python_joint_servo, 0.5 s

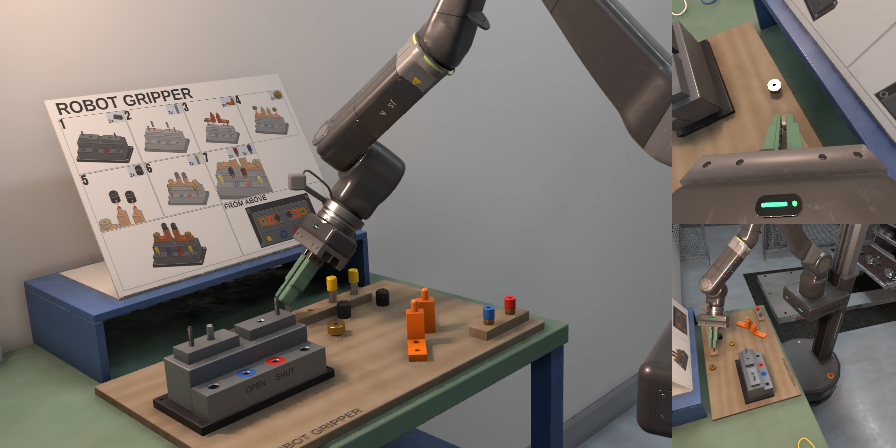R joints -4 51 78 58 36 86, 667 121 923, 39 53 -75, 81 -59 0, 6. Torso joints 515. Base. Camera -28 998 1308, 55 -80 -25, -83 -55 -6
arm.servo_j([-0.070, 0.898, 1.359, 1.020, 0.632, 1.497])
arm.gripper.move(0.006)
torso.move(0.515)
base.move(0.000, 0.000, 0.000)

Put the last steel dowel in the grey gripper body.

arm.servo_j([-0.184, 0.776, 1.389, 0.919, 0.713, 1.591])
arm.gripper.move(0.000)
